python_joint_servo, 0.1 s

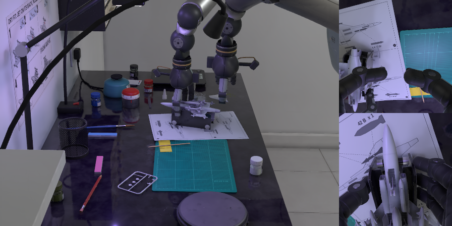R joints 108 23 -126 91 -61 16 -97, 572 -155 799, 0 0 -100, -27 -96 0, 48, tips 0 -36 145, 23 30 147, 0 30 146, -23 31 146. L joints 116 9 -111 107 -62 19 89, 448 -31 888, -1 -7 -100, 17 98 -7, 19, tips 0 19 129, 23 -102 129, 0 -17 131, -23 -101 131. Torso joints 633. Base. Camera 609 1398 1476, 0 -91 -41, -100 -1 1
right.servo_j([1.881, 0.397, -2.195, 1.588, -1.064, 0.273, -1.695])
right.gripper.move(0.048)
right.move_thumb(0.000, -0.036, 0.145)
right.move_index(0.023, 0.030, 0.147)
right.move_middle(0.000, 0.030, 0.146)
right.move_ring(-0.023, 0.031, 0.146)
left.servo_j([2.020, 0.156, -1.933, 1.870, -1.088, 0.333, 1.562])
left.gripper.move(0.019)
left.move_thumb(0.000, 0.019, 0.129)
left.move_index(0.023, -0.102, 0.129)
left.move_middle(0.000, -0.017, 0.131)
left.move_ring(-0.023, -0.101, 0.131)
torso.move(0.633)
base.move(0.000, 0.000, 0.000)

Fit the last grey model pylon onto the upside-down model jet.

right.servo_j([1.878, 0.381, -2.198, 1.542, -1.066, 0.294, -1.719])
right.gripper.move(0.033)
right.move_thumb(0.000, -0.023, 0.143)
right.move_index(0.023, 0.024, 0.145)
right.move_middle(0.000, 0.023, 0.145)
right.move_ring(-0.023, 0.024, 0.145)
left.move_ring(-0.023, -0.103, 0.128)
